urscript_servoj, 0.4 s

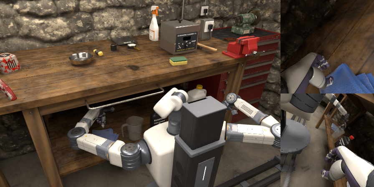R joints 81 137 -71 136 135 -76 -63, 198 -394 620, 0 -2 -100, 50 87 -1, 30, tips 15 24 125, 21 70 126, 4 69 125, -13 70 121, -28 72 109. L joints 83 39 -87 76 75 -60 20, 680 212 487, -13 4 -99, -94 32 14, 32, tips 15 -23 124, 21 -71 125, 4 -70 125, -12 -70 122, -27 -73 110. Torso joints 244. Base. Camera -574 456 1477, 79 -35 -50, -41 -91 -2
servoj([1.4128, 2.3855, -1.2345, 2.3655, 2.3642, -1.3252, -1.0963]) # right
rq_move(175) # right
set_thumb([0.015, 0.024, 0.125]) # right
set_index([0.021, 0.070, 0.126]) # right
set_middle([0.004, 0.069, 0.125]) # right
set_ring([-0.013, 0.070, 0.121]) # right
set_little([-0.028, 0.072, 0.109]) # right
servoj([1.4451, 0.6878, -1.5163, 1.3258, 1.3123, -1.0413, 0.3568]) # left
rq_move(169) # left
set_thumb([0.015, -0.023, 0.124]) # left
set_index([0.021, -0.071, 0.125]) # left
set_middle([0.004, -0.070, 0.125]) # left
set_ring([-0.012, -0.070, 0.122]) # left
set_little([-0.027, -0.073, 0.110]) # left
set_torso([0.244])
set_base([0.000, 0.000, 0.0000])

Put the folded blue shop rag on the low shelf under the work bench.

set_ring([-0.013, 0.069, 0.121]) # right
servoj([1.4061, 0.6811, -1.5307, 1.3385, 1.2563, -1.0248, 0.4543]) # left
rq_move(168) # left
set_middle([0.004, -0.071, 0.126]) # left
set_ring([-0.012, -0.071, 0.121]) # left
set_base([0.000, 0.000, -0.0005])
